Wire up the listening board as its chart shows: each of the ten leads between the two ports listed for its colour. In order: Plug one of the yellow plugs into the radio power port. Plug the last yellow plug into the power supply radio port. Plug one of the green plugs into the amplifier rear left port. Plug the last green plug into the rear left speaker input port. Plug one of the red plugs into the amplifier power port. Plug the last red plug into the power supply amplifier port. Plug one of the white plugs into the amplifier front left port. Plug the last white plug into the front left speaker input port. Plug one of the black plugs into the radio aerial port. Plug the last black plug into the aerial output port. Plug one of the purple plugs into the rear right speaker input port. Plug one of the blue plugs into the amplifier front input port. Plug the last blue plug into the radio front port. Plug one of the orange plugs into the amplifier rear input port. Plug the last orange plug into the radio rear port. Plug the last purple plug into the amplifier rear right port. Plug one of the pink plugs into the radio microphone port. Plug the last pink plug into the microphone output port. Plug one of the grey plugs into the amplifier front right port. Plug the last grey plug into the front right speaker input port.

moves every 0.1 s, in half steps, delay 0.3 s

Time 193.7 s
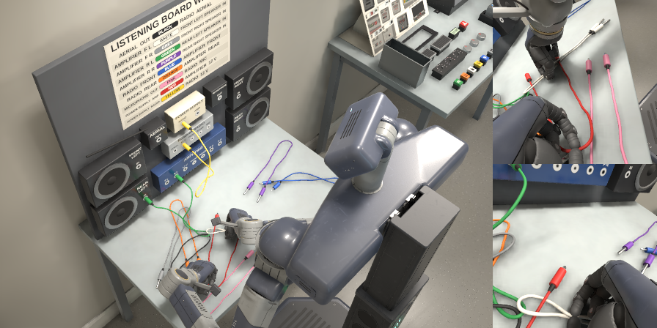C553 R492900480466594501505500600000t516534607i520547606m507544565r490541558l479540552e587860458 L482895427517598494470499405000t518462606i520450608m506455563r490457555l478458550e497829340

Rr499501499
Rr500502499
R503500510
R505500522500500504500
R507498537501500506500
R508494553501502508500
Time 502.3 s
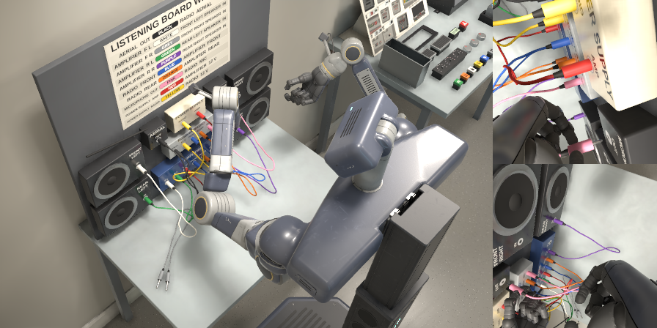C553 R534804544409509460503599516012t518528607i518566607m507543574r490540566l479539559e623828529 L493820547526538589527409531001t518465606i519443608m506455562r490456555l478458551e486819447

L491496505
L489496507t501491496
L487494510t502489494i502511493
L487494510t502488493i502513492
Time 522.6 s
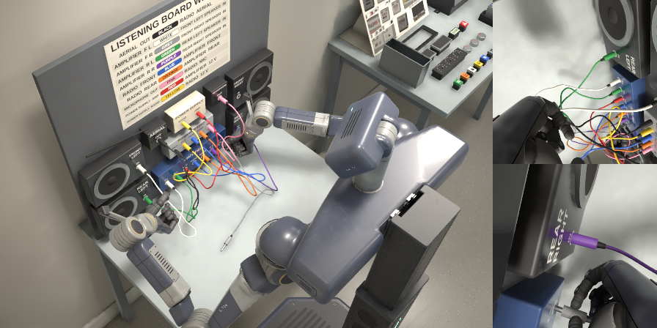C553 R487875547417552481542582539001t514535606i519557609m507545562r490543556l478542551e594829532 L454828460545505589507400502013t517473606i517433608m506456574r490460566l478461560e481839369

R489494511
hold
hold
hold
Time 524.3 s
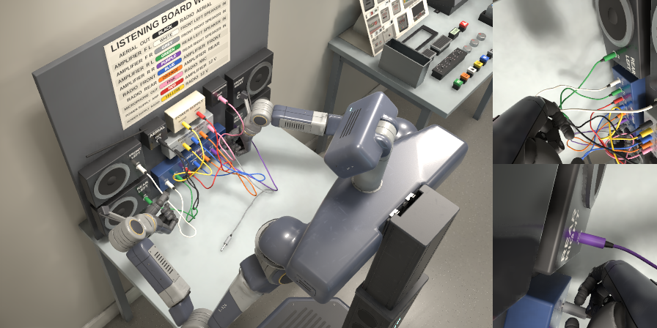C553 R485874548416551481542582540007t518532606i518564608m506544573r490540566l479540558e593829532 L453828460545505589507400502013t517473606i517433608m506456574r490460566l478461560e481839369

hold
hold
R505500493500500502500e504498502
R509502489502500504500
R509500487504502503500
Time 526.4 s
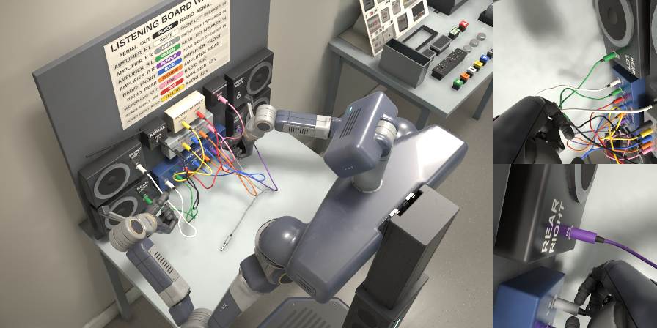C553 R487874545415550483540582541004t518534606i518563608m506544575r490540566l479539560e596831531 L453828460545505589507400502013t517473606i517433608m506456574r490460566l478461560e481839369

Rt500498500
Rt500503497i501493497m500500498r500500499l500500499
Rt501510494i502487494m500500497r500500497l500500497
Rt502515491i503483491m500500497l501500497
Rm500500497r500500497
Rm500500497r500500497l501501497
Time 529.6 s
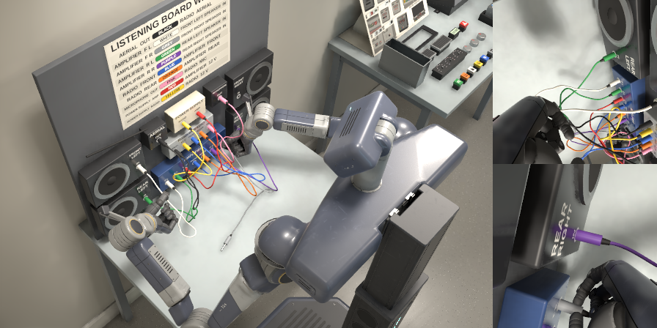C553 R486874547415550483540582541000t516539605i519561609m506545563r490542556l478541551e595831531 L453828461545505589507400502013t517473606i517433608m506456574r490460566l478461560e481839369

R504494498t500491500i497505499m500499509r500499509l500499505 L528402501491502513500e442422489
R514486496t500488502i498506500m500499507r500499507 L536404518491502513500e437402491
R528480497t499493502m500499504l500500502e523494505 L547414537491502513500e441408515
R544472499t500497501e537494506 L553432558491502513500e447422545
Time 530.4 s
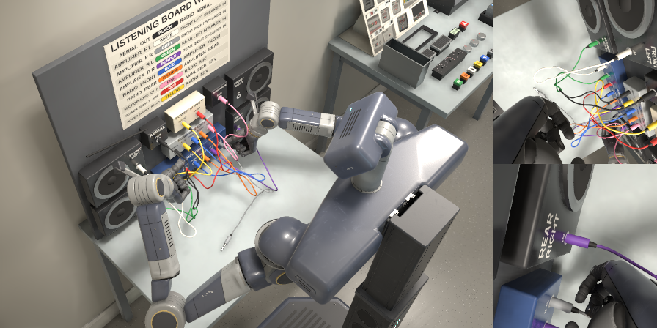C553 R491870546415550483540582542013t517527607i517567608m506543574r490540566l478540558e600830532 L465798467544522587523404513013t517473606i517433608m506456574r490460566l478461560e462813371

R588472477508488501500e581506472 L553496590491500513500e485444594
R578482475512480503500l501500501e579504468 L551496591491500513500e496444599
R569490474519472504500e576502463 L549496587491500513500e503448596
R565494470521468504500e574502459 L543498573493500511500e510456583
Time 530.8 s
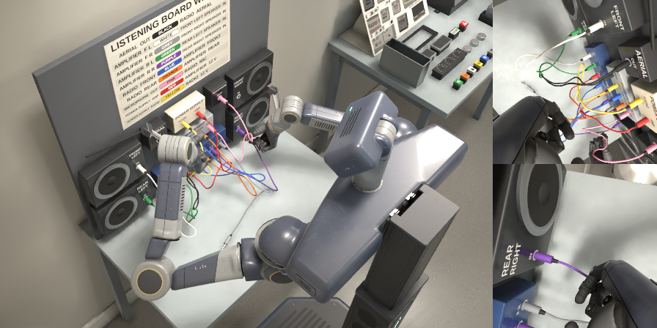C553 R509862543415550483539581543012t517527606i518566608m506543574r490540566l478539559e616831529 L476794486542532585533407519013t517473606i517433608m506456574r490460566l478461560e454799389

R562496466521468504500e571498453 L533498556495500509500
R558498459523470503500e568494449 L517498528
R553502453523470503500e566490446 L505498505
R548506448523468503500e562488444
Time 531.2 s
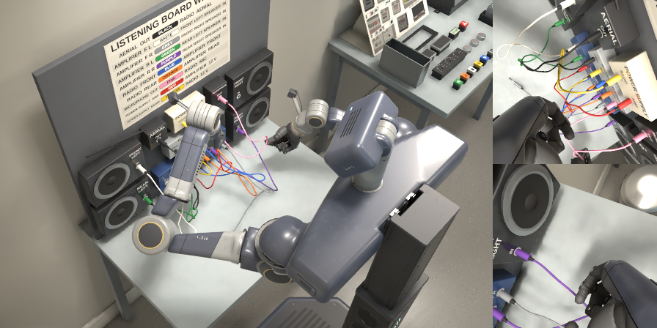C553 R527859537418551472525575562012t517527606i518566608m506543574r490540566l479539560e638832518 L488794507539542582542413525013t517473606i517433608m506456574r490460566l478461560e456785413

R542510445521468504500e559478451
R535514441521470504500e557456469
R531516440521470504500e553434488
R525518437523470503500e540430501
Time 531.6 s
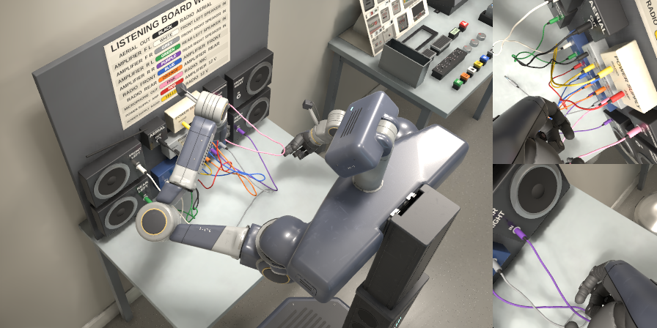C553 R538860526424554463507563577012t517527606i518566608m506543574r490540566l479539560e652829506 L489794509538543582543413526013t517473606i517433608m506456574r490460566l478461560e456785414

R516518436523470503500e525440511
R504520433521468504500e508462517
R496522434521468504500e494482521
R486522435521470504500e483500528
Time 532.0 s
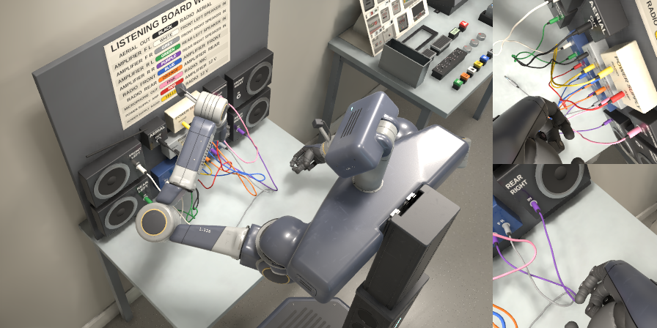C553 R544864515431558456489551585012t517527606i518566608m506543574r490540566l479539560e660818504 L489793510538543582543413526013t517473606i517433608m506456574r490460566l478461560e456785414

R478520438521470504500e472516532
R469520441523470503500e458528539
R463520444523470503500e450536540
R459520446521470504500
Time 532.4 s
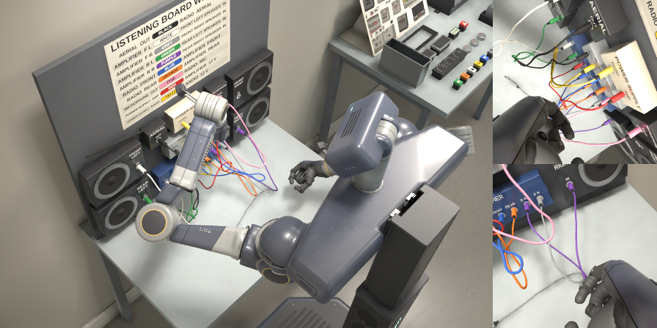C553 R544869500440564451467536587012t517527606i518566608m506543574r490540566l479539560e660813508 L489794509538543582543413526013t517473606i517433608m506456574r490460566l478461560e456785414

R456520449521470504500
R452518453523470503500 L502498498500500502500
R449518458523470503500
R447520460523470503500 L502500498500500500500
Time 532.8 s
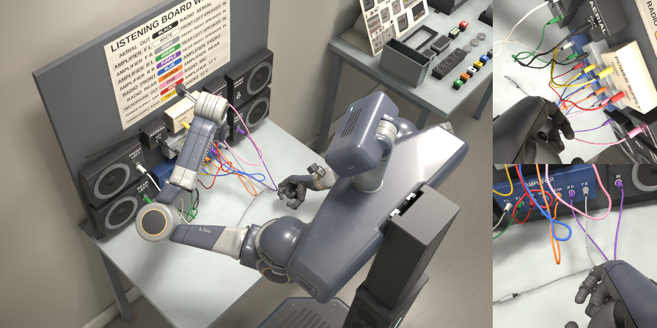C553 R535874487451571449444520581012t517527606i518566608m506543574r490540566l479539560e647824516 L489794510538543582543413526013t517473606i517433608m506456574r490460566l478461560e456785414

R443522463521470506500
R442522469521470506500
R441522475523470503500
R437524479521472504500
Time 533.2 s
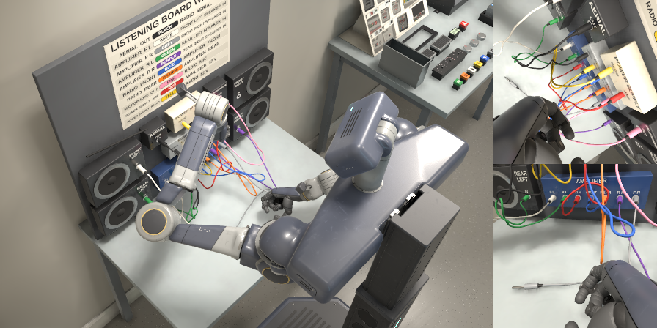C553 R526878479460578451428507569012t517527606i518566608m506543574r490540566l479539560e635831520 L489794510538544582543414526013t517473606i517433608m506456574r490460566l478461560e456785414

R434526486519474504500
R431528492510484503500
R435526498504496502500
R460516501
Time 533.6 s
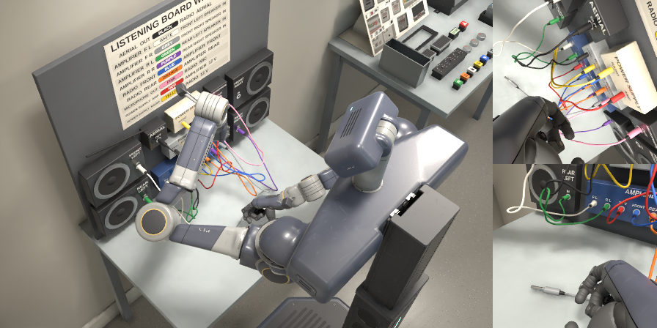C553 R512884473469584456414495551012t517527606i518566608m506543574r490540566l479539560e617836525 L489794510538543582543414526013t517473606i517433608m506456574r490460566l478461560e456785414

R488504501500502502500 L502498498
hold
hold
hold
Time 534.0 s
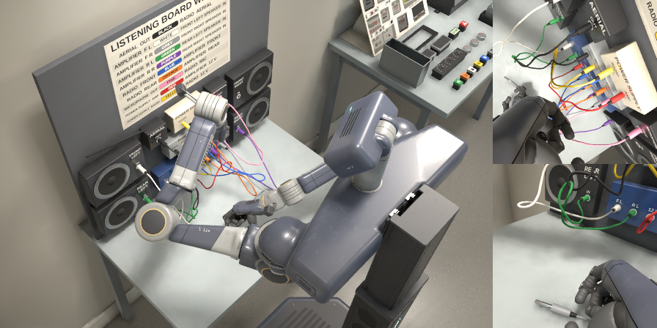C553 R499889472471586458411492544012t517527606i518566608m506543574r490540566l479539560e604839524 L488794510538543582543414526013t517473606i517433608m506456574r490460566l478461560e456785414

hold
R481518492
R466538486
R472540487
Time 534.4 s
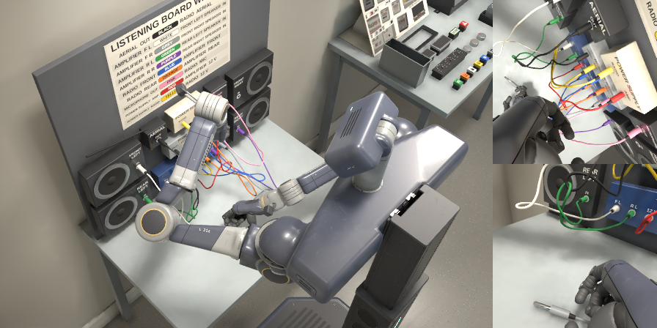C553 R499889472470586458411491545012t517527606i518566608m506543574r490540566l479539560e604839524 L489794509538543582543414526013t517473606i517433608m506456574r490460566l478461560e456785414

R485534496
R496526498
R502520498
R502510500
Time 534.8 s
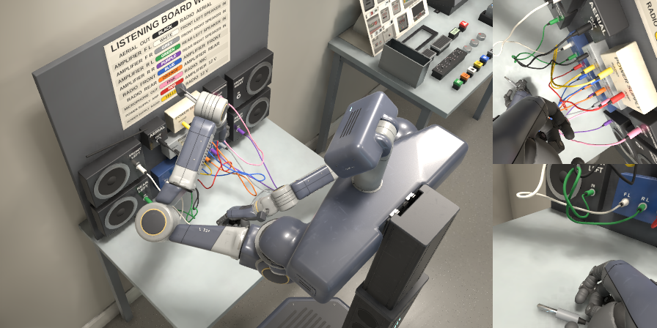C553 R494896470471586458411492545012t517527606i518566608m506543574r490540566l479539560e600843520 L488794509538543582543414526013t517473606i517433608m506456574r490460566l478461560e456785414

hold
hold
Rt499504501i500496500
Ri500495500
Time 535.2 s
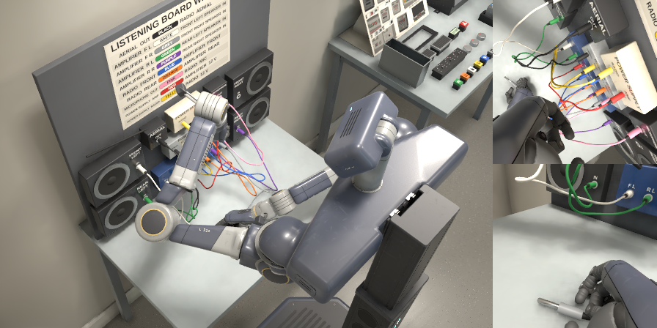C553 R494900470470586458411492545012t518527606i518566608m506543574r490540566l479539560e600845518 L489794509538543582543414526013t517473606i517433608m506456574r490460566l478461560e456785414

R502502500t499504500i500495500
Rt500503500i501495500
Ri501495500
R500502500t499502500i501495499
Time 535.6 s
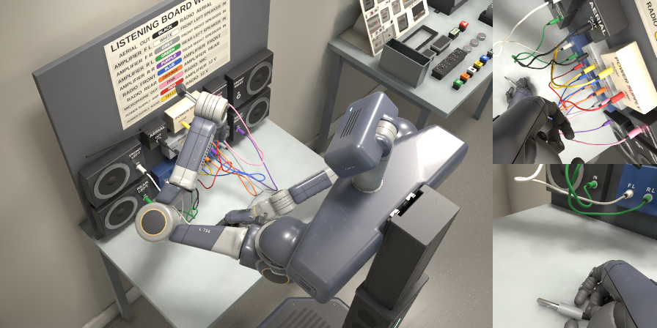C553 R494900470470586458411492545007t518530607i518562608m506543574r490540566l479539560e600845518 L489794509538543582543414526013t517473606i517433608m506456574r490460566l478461560e456785414

Rt499503500i500497500
Rt499502499i500496498r500500499l500500499
Rt500509495i502490494m500500497r500500497l500500498
Rt501516492i503484490l501500497
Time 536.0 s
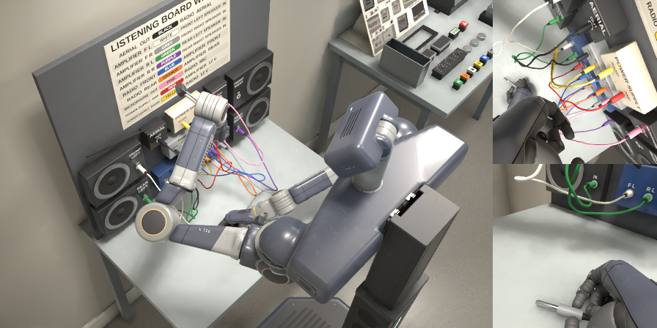C553 R494900470470586458411492545003t519533606i519558608m506543574r490540566l479539560e600845518 L489794509538543582543414526013t517473606i517433608m506456574r490460566l478461560e456785414

Rt501517491i503483490m500500497r500500497
Rm500500497r500500497l501501497
Rt501517490i503483489m500500497r500500497
Rm500500497r500500497l500500498
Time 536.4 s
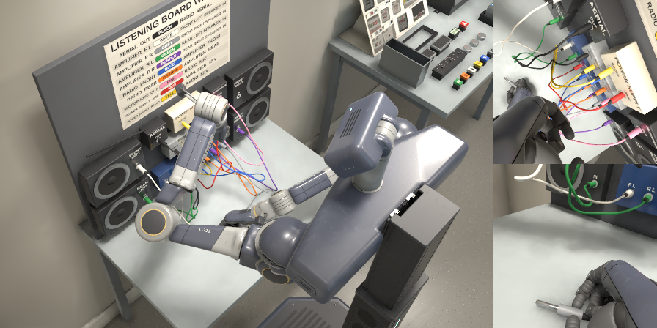C553 R494900470470586458411492545001t518534606i519556608m506543572r490540564l479539558e600845518 L489794509538543582543414526013t517473606i517433608m506456574r490460566l478461560e456785414

Rm500500497r500500497l500500498
hold
Rm500500497r500501497l500501498
hold
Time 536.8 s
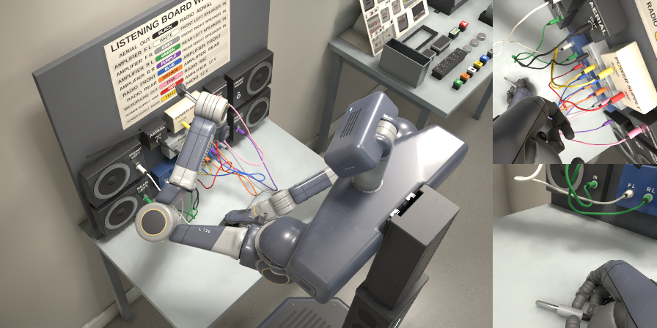C553 R493900470470586458411491545001t518534606i519556608m506543568r490540561l479540555e600845518 L489794509538543582543414526013t517473606i517433608m506456574r490460566l478461560e456785414

hold
R510488497m500501498r500501499l500501499
R521474493
R534460494496508497500t501515491i503485490r500501499l500501499
R546456500489518493500t500511494i502489493m500501499r500501499
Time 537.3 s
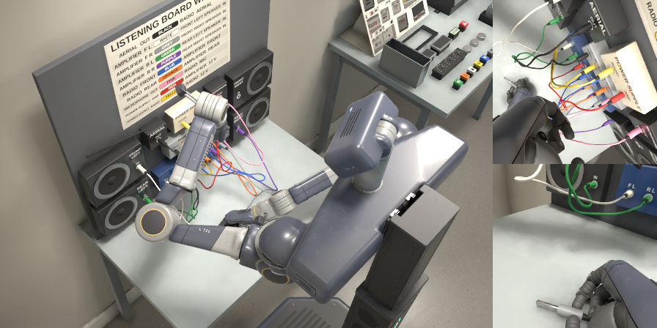C553 R494900470470586458411491545001t518534606i519556608m507544564r490541557l478541552e600845518 L489794509538543582543414526013t517473606i517433608m506456574r490460566l478461560e456785414

R557458507485524490500t500508496i502491495e547492504
R562464513482528488500t500510494i500489493r499502499e549488504
R565468518482528486500t502513493i499487492
R565472522482530486500t502514492i501486491
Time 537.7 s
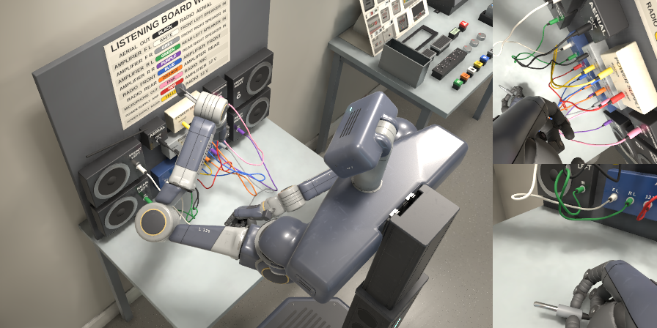C553 R502892470469584456415497553002t518534607i522556609m506545562r490542556l478542551e607845518 L489794509538543582543414526013t517473606i517433608m506456574r490460566l478461560e456785414

R564472527482530486500t502516491i503485490
R562472529482530486500t502517489i503483488
R560472533482530486500
R557470536482530486500
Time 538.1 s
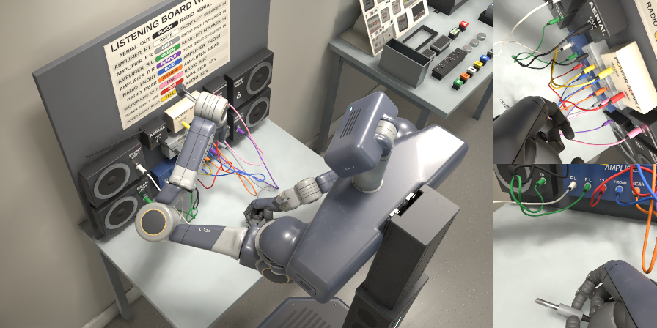C553 R515885474467581452430513570001t518534606i519556608m506545562r490543555l478542551e619842518 L489794510538543582543414526013t517473606i517433608m506456574r490460566l478461560e456785414

R553466538482528484500t502517490
R551464540482528486500
R547464543482530486500
R545464543482530486500
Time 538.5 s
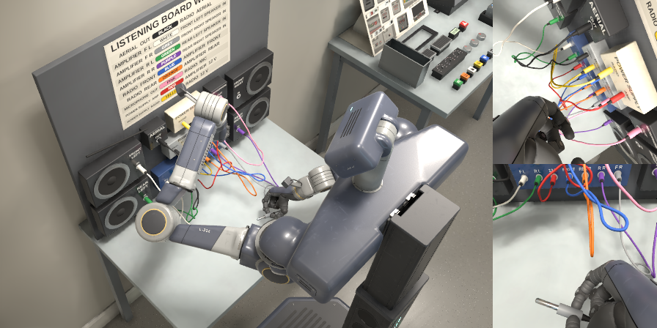C553 R527878482464578449449529581001t518534606i519556608m506545562r490543555l478542551e631837518 L489794510538543582543414526013t517473606i517433608m506456574r490460566l478461560e456785414

R542462545482530486500e531474502
R540462548482530486500
R536462548481530490500
R532460549479528496500
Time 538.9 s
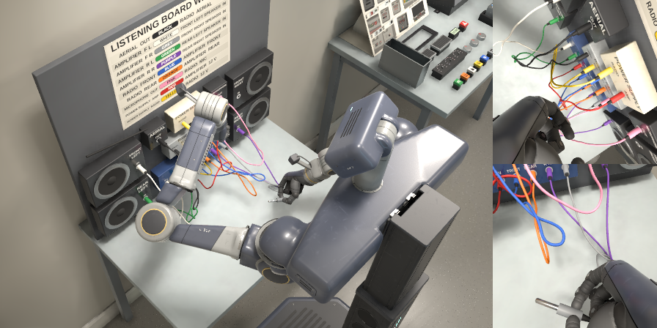C553 R537870492460575448472544585001t518534606i519556608m506545562r490543555l478542551e640831517 L489794510538543582543414526013t517473606i517433608m506456574r490460566l478461560e456785414

R526460551480528502500t502516491i503485490
R520460552480530504500t501511494i501489493
R510458553478530505500t501508496i501492495e513490494
R501458556479530507500
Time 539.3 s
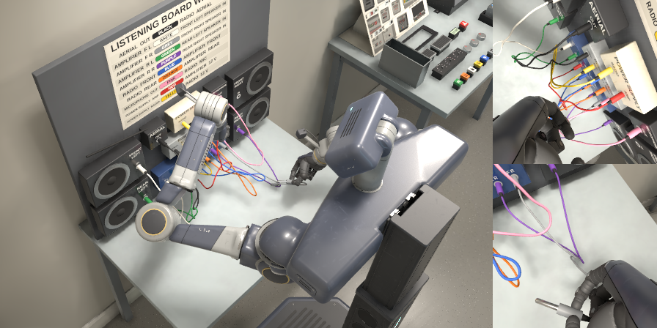C553 R544861503452569447493558581001t518534606i519556608m506545562r490543555l478542551e647827515 L489794510538543582543414526013t517473606i517433608m506456574r490460566l478461560e456785414

R489460556481530506500t502509495i497491494
R480460555481530506500t502511494i502489493
R474462551479530507500t502512493i503488492
R468466548479530507500t502514492i503486491e466494536
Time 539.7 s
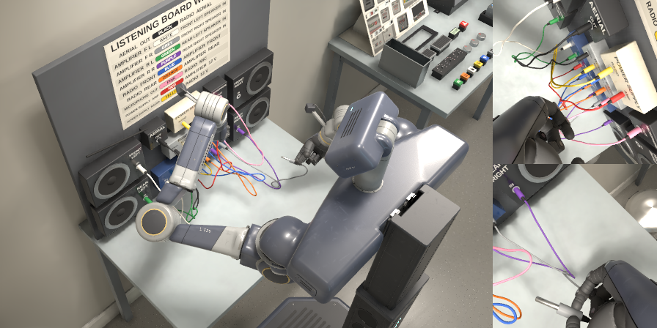C553 R545852516437559449509570571001t518534606i518556608m506545562r490543555l478542551e651825513 L489794510538543582543414526013t517473606i517433608m506456574r490460566l478461560e456785414

R461468547481530506500t502516491i503485490e463488541
R457468547481530506500t502517490i504484489
R455470546479530507500
R453472546481530506500
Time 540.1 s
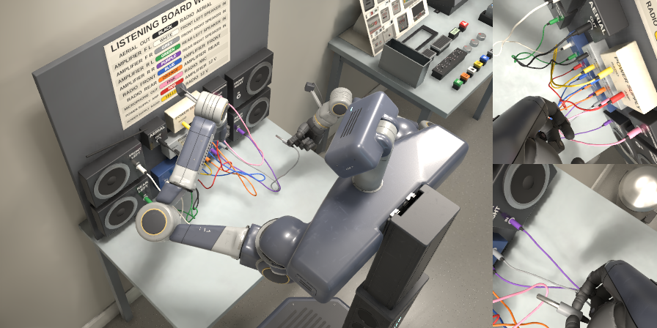C553 R537843529422547458521582553001t518534606i519556608m507545562r490543555l478542551e643824521 L489794510538543582543414526013t517473606i517433608m506456574r490460566l478461560e456785414

R453474546481530506500
R451476546481530506500e456486534
R446480551486522504500e450476538
R440482556492512503500e442474537
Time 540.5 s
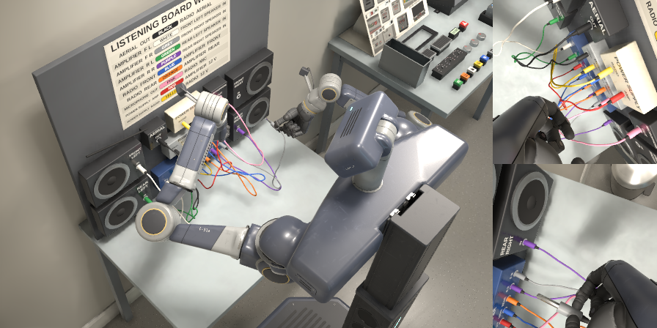C553 R527837539413539468527589537001t518534606i519556608m507545562r490543555l478542551e635823527 L489794510538543582543414526013t517473606i517433608m506456574r490460566l478461560e456785414

R444488551e443478531
R452494540e452482524
R474496519
Rt501515491i503485490
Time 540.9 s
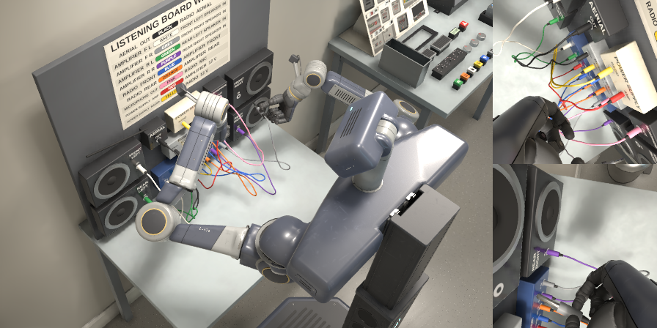C553 R515833551409534477529593524001t518534606i519556608m507545562r490543555l478542551e624818535 L489793510538543582543414526013t517473606i517433608m506456574r490460566l478461560e456785414

R502498498t501514492i503487491
Rt501509495i502491494
Rt500508496i501492495
hold
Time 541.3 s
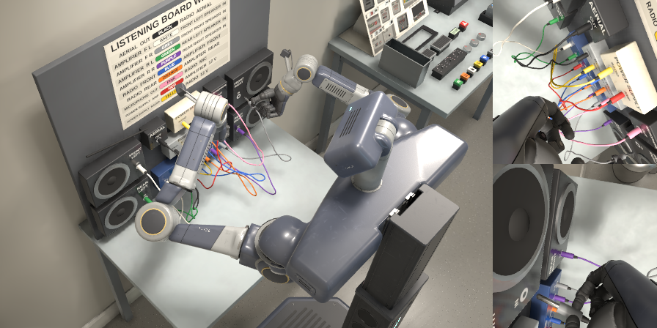C553 R510832555409534477528593524001t518534606i519556608m507545562r490543555l478542551e618816538 L489794510538543582543414526013t517473606i517433608m506456574r490460566l478461560e456785414

hold
hold
hold
hold
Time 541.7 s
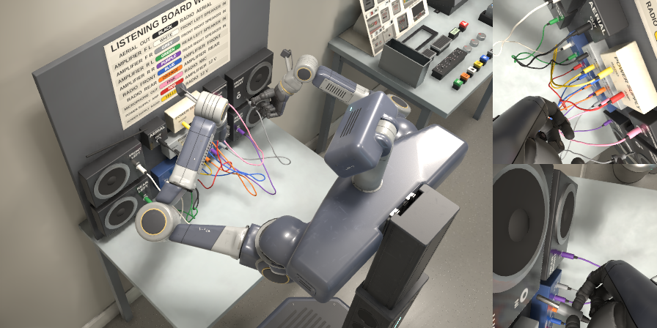C553 R510833555409534477528593524001t518534606i518556608m507545562r490543555l478542551e618816538 L489794510538543582543414526013t517473606i517433608m506456574r490460566l478461560e456785414

hold
hold
hold
hold
